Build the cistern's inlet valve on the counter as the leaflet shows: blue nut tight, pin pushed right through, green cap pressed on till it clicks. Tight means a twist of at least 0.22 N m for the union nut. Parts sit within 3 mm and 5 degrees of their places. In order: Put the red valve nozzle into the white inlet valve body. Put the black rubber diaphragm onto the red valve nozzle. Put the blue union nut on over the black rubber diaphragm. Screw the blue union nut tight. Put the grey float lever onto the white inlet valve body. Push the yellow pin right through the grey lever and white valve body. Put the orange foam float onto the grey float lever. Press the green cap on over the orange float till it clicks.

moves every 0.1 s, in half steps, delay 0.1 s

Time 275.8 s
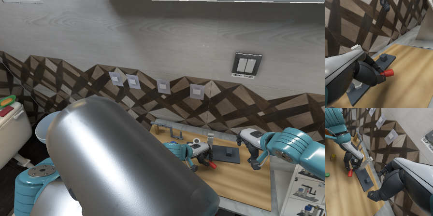C547 R560656335500600500474500597035t515512624i515582626m507543574e610600254 L533692347534593488432516428000t515464624i516442625m506456569e427649349

L490466523552532522500m500500497
L487466523552534522500e511444533
L488466526552534522500e510442531
L489468525552532522500m500500497e509444526
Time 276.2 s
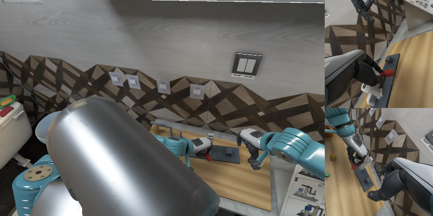C547 R560656335500600500474500597035t515512624i515582626m507543574e610600254 L530685354519596519414526456000t515464624i516442625m507456566e429637356

L487470523552532522500
L489470522552532522500
L487470523552532522500t502488496m500499498
L487472523551532524500
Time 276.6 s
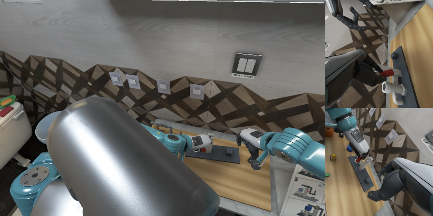C547 R560656335500600500474500597035t515512624i515582626m507543574e610600254 L527678360512585552403521488000t515464624i516442625m507456564e430627360

L485474526550530522500
L485484524547528520500e496458510
L487498518541526517500e498470506
L494514510525516511500e499494502
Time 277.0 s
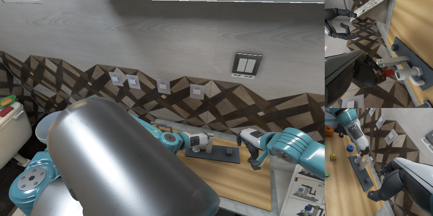C547 R560656335500600500474500597035t515512624i515582626m507543574e610600254 L523673366514563576401505515001t516464624i516441625m507455562e429618362

L498526506510506504500e501512498
L499522502
L500508500
hold
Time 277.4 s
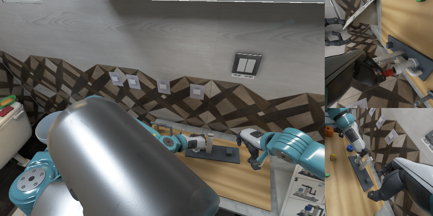C547 R560656335500600500474500597035t515512624i515582626m507543574e610600254 L523676367517557580402500520001t516464624i516441625m507455562e429620362

hold
hold
L500502500493500496500
L498504499488500492500
L498508499492500493500
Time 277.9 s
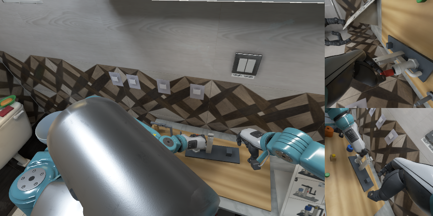C547 R560656335500600500474500597035t515512624i515582626m507543574e610600254 L523677367518560578402503520001t516464624i516441625m507455562e428621361

L500510500497500497500
L502510501
L500510500
L500512497
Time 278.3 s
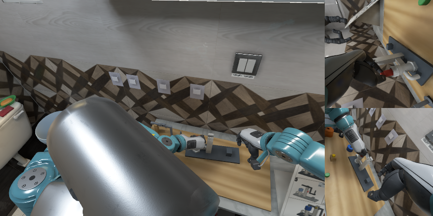C547 R560656335500600500474500597035t515512624i515582626m507543574e610600254 L523679367519561577402505520001t516464624i516441625m507455562e427623361

L500512500
L500512500
L500510500
L500510500
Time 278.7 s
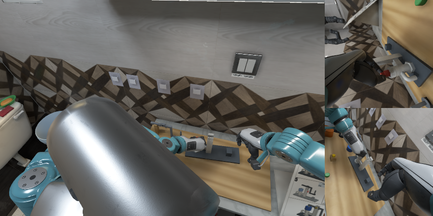C547 R560656335500600500474500597035t515512624i515582626m507543574e610600254 L523681367519561577402505520001t516464624i516441625m507455562e428625361

L500512500
L500512500
L500510500
L500510500
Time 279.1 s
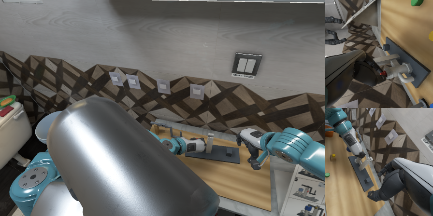C547 R560656335500600500474500597035t515512624i515582626m507543574e610600254 L523684367519561577402505520001t516464624i516441625m507455562e428627360

L500508500
L499506502
L499506502
hold
L500500500500500500500t504489496
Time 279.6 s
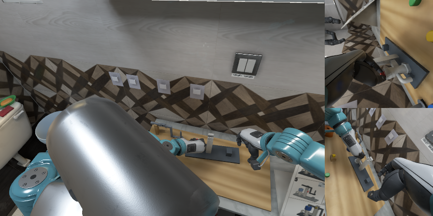C547 R560656335500600500474500597035t515512624i515582626m507543574e610600254 L523684367519561577402505520001t514464624i516441625m507455562e428627360

hold
hold
hold
hold
